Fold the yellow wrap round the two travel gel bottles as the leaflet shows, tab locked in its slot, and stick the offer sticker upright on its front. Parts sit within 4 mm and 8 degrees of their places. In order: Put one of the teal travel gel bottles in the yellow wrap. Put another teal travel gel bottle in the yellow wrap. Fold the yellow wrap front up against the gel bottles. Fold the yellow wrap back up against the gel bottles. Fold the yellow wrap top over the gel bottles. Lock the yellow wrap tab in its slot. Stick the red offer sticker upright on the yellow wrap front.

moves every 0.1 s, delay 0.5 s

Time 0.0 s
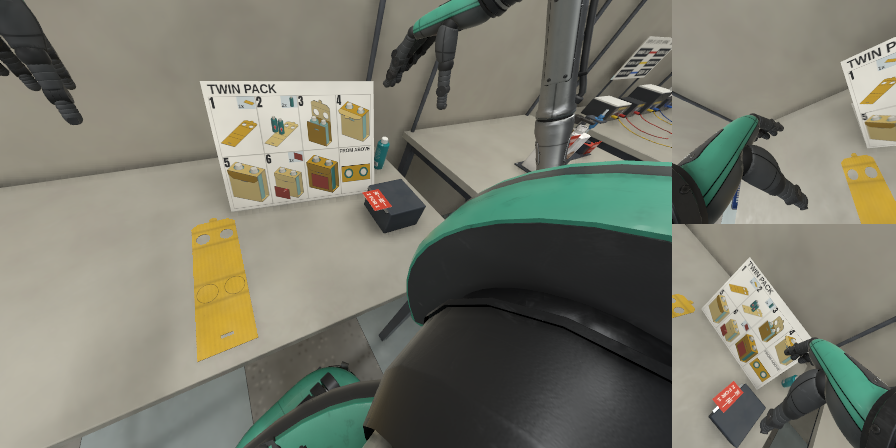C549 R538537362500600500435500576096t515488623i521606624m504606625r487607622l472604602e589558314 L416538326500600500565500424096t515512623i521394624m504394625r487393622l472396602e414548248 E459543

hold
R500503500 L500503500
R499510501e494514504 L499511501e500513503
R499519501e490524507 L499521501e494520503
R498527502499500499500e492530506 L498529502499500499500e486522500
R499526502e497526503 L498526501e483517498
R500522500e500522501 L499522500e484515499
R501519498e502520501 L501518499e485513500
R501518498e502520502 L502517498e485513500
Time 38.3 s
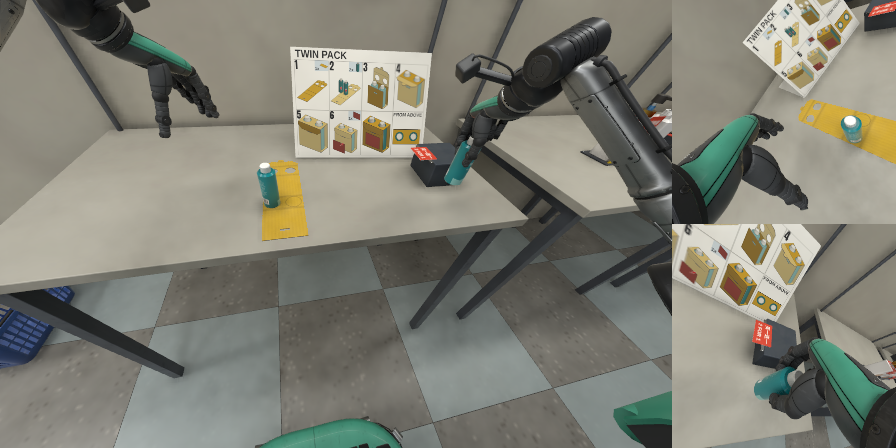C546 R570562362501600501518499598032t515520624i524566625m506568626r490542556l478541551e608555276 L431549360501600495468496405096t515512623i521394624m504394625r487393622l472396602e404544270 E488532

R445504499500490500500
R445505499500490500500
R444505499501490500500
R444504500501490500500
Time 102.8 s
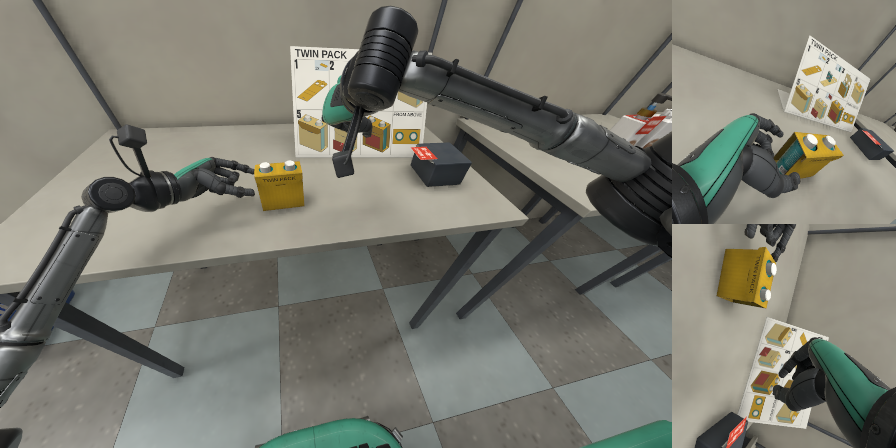C546 R514550359551560562418512556004t515533624i516561625m506543574r490540566l479539560e589534296 L453577351588542520522500402046t515490624i515402625m506457568r490458558l478459554e404590239 E488532

R529502506495489485500 L514495505494501518500
R529501507496489485500 L515496505493501519500
R528500506496488486500 L515496505493501518500
R527501505495488486500 L514496505494501518500
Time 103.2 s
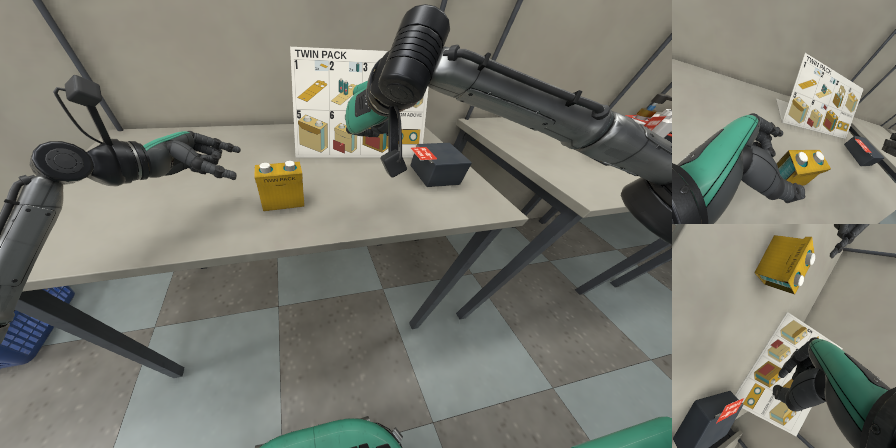C546 R525551361556550566417535543004t515533624i516561625m506543574r490540566l479539560e595533292 L449562350588543520522500402057t515502624i515403626m506456574r490459565l478461558e400584243 E488532

R528502505495488486500 L515496506494501519500
R528503505495487486500 L515496506494501519500
R528502505495487487500 L516497505494501518500
R526502505496486488500 L516497504494501518500
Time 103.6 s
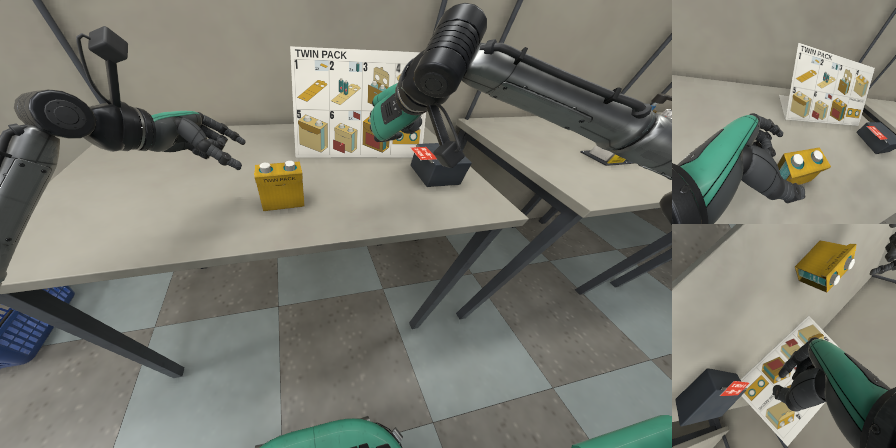C546 R537552364554543572421556526004t515533624i516561625m506543574r490540566l479539560e601533287 L453559352576564514520497402057t515502624i515404625m506456574r490459565l478461560e399575252 E488532

R524503505496486488500 L516497504494501519500
R522505505495485488500 L516497505494501519500
R518508506495485488500 L516498505494501518500
R515510506496485488500e504498495 L515497506494501518500
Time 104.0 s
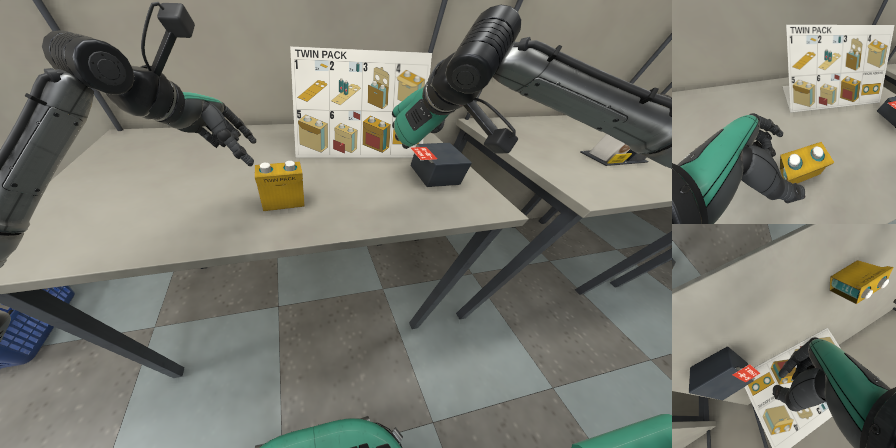C546 R549552366548537579431572508004t515533624i516561625m506543574r490540566l479539560e607533282 L459559354556582506520493402057t515502624i515404625m506456574r490459565l478461560e404565263 E488532

R511512506496485489500 L515498506494501518500e527470517
R508514506496484490500 L515498505494501517500e524467513
R505517506496484491500 L509497503497501511500e515476507
R504519506496484491500 L503499501499500504500
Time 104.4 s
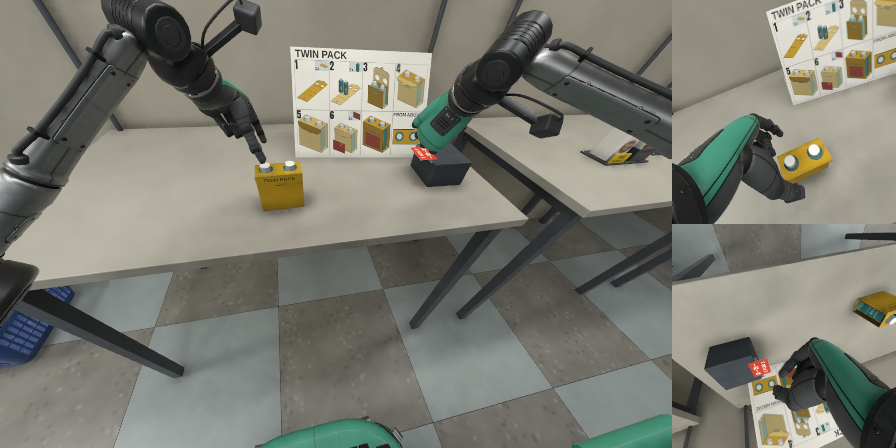C546 R559554369537535586446583490004t515533624i516561625m506543574r490540566l479539560e611533277 L464558356532595497521490403057t515502624i515404625m506456574r490459565l478461560e412554273 E488532

R501518506497483491500
R500519506497483491500 L499500500500500500500
R501518506498483491500
R501517506498483492500
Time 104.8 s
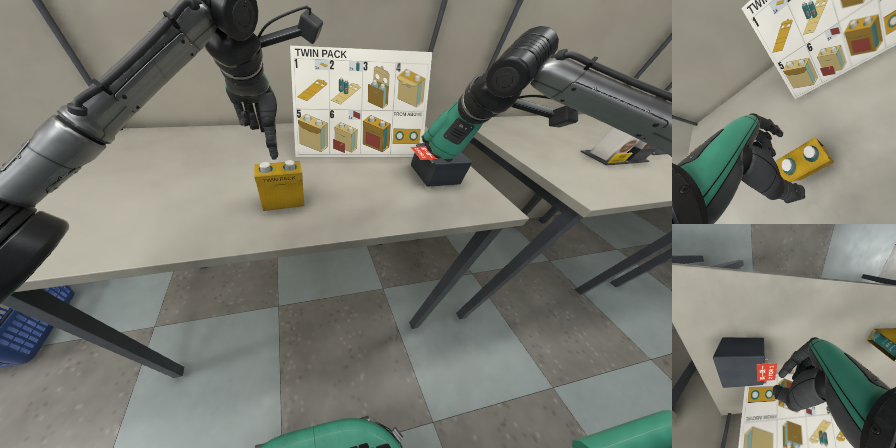C546 R563559372523536591464590474004t515533624i516561625m506543574r490540566l479539560e612533275 L470557357507599488523486404057t515502624i515404625m506456574r490459565l478461560e423542279 E488532

R501517505498482493500
R501514505498483493500
R501509503498490495500
hold
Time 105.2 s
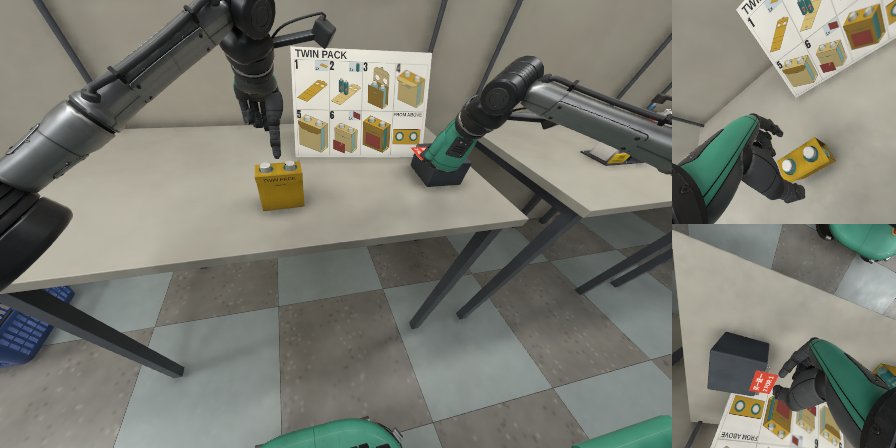C546 R564567374505538592484591463004t515533624i516561625m506543574r490540566l479539560e612535275 L470558358503599487523486404057t515502624i515404625m506456574r490459565l478461560e424540280 E488532

R500499500500499500500
hold
hold
hold
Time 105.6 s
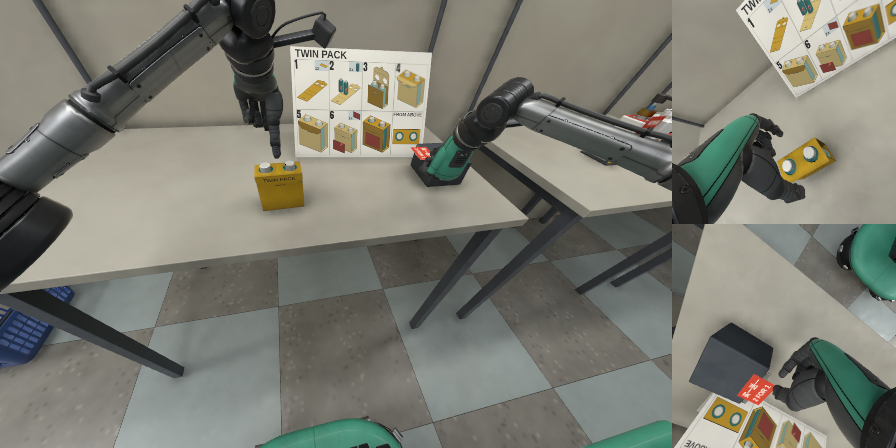C546 R563574377486541590504591459004t515533624i516561625m506543574r490540566l479539560e612536276 L470557358503599487523486404057t515502624i515404625m506456574r490459565l478461560e424540280 E488532

hold
hold
R500499499
hold
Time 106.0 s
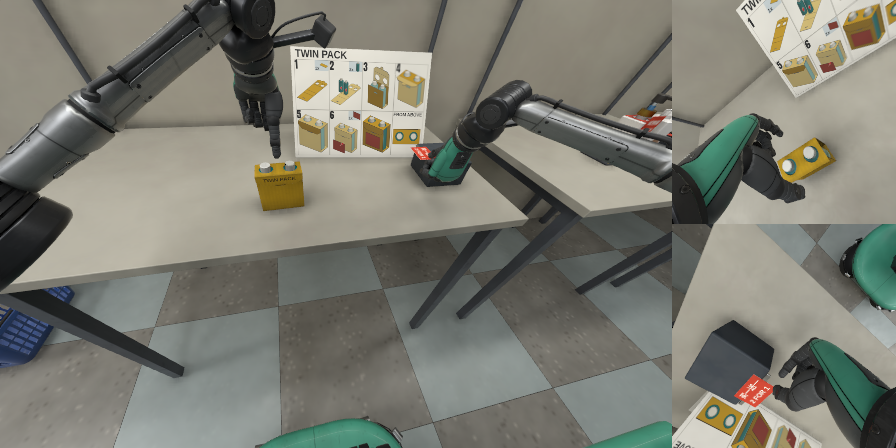C546 R563575377484542589507591458004t515533624i516561625m506543574r490540566l479539560e612536276 L470557358503599487523486404057t515502624i515404625m506456574r490459565l478461560e424540280 E488532

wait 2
Lt500501500m500500501
Lt500503500i501497500m500500512r499500503l501500501
Lt500506500i503494500m499489533r499500525l502503513
Lt500508499i505493499m498459546r496474551l499491537
Lt500507499i504494499m498446537r496448551l495458546
Lm499456516r498437528l491434527
Lm500477502l492447505
Lm500487500r501481498l499478495
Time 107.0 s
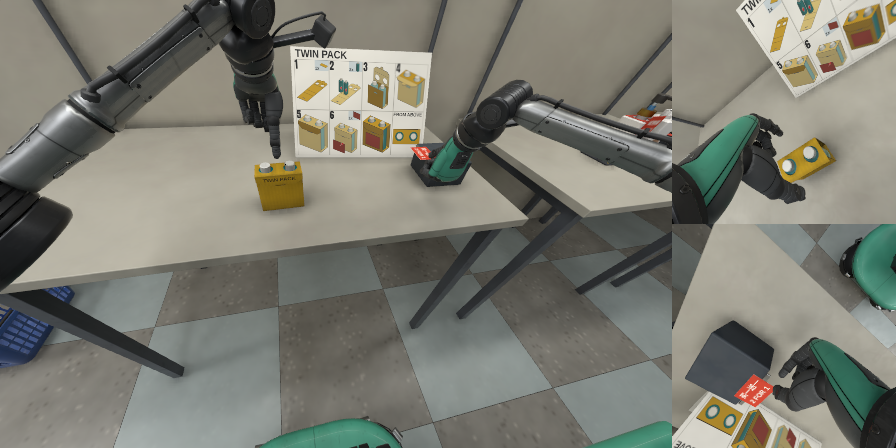C546 R563575377484542589507591458004t515533624i516561625m506543574r490540566l479539560e612536276 L470557358503599487523486404060t515504624i516402625m506457582r490460568l479461561e424540280 E488532

Lr501494499l501492496
Lm500496500
R500500501 L500502499t500493502i501503501m500503500r500502500l500499500
R498503506 L499512499t500491501i501508501m500509499r500509500l500506503
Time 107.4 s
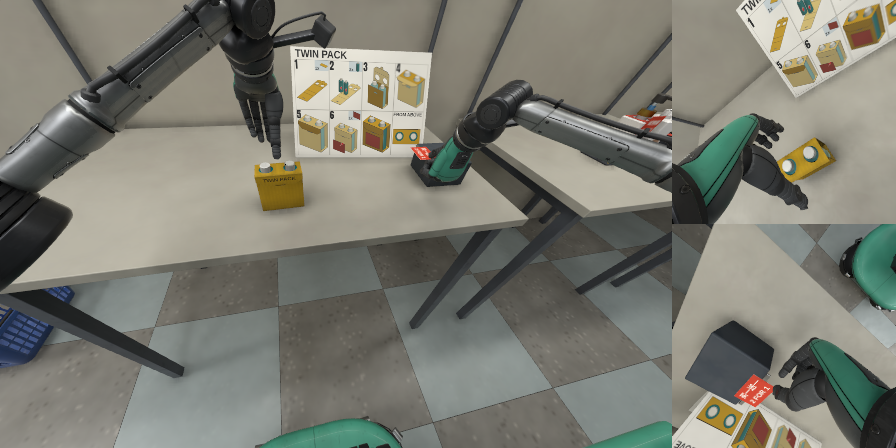C546 R563575377484542589507591458004t515533624i516561625m506543574r490540566l479539560e612536276 L470557358503599487523486404096t515512623i520395625m504403626r486405624l472411609e424540280 E488532

R497506512 L499523498i500512501m500511500r500511500l500508504
R497506514 L499528498500499500500t500495500m500510500r500510500l500507503
R497504514 L500528499t500495500i500504498r500504500l500501500
R497501513 L499524500i500499499r500503500l500502501
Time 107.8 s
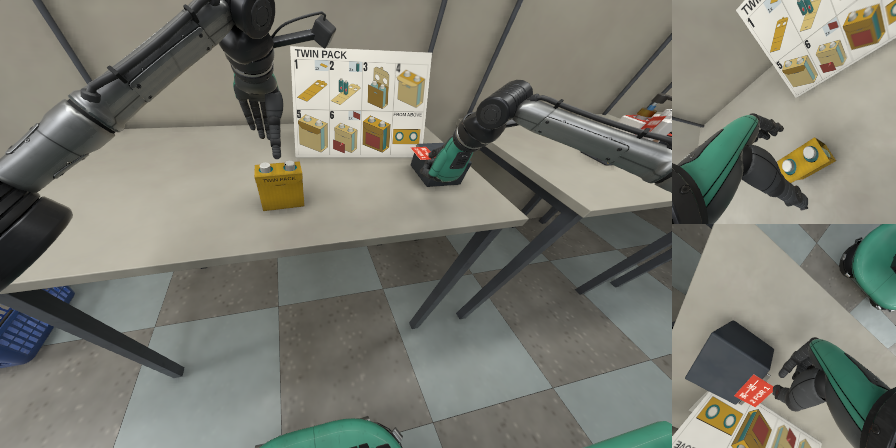C546 R563575377484542589507591458004t515533624i516561625m506543574r490540566l479539560e612536276 L470558358503599487523486404096t515512623i521395624m504394626r488394622l472396603e424540280 E488532

R498500511 L499520499t500496501
R499500506 L499511499t500490501i500503501m500503500
R500500502 Lt500498500i500501500m500501500
Lt500494500i500504500m500502500
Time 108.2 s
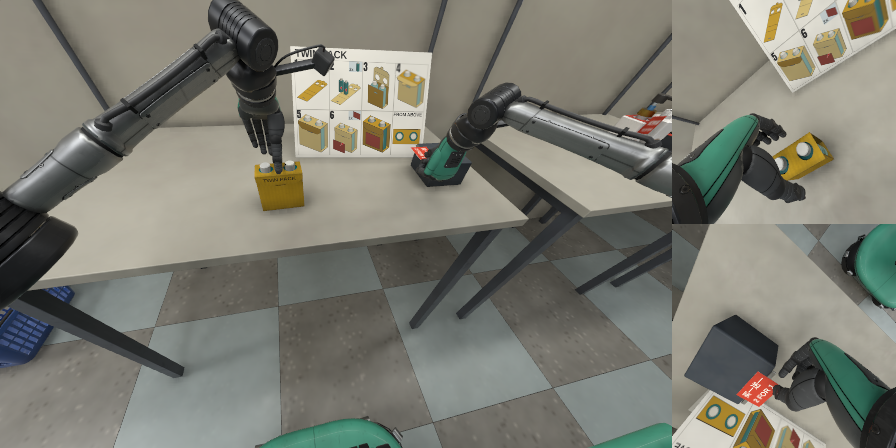C546 R562577382484542589507591458004t515533624i516561625m506543574r490540566l479539560e609537279 L470567357503599487524486404080t515502624i521408626m504406625r488406622l472405607e422545279 E488532

Rt500504500i500497500 Lt500503499i500499499m500502500r500501500l500501500
Rt500506500i500495500 Lt500497500i500504500m500508500r500507500l500506502
L500500500t500493500i500509500m500512500r500511500l500511501
Rt500505500i501495500 Lt500490500i500512500m500512500r500511500l500515501
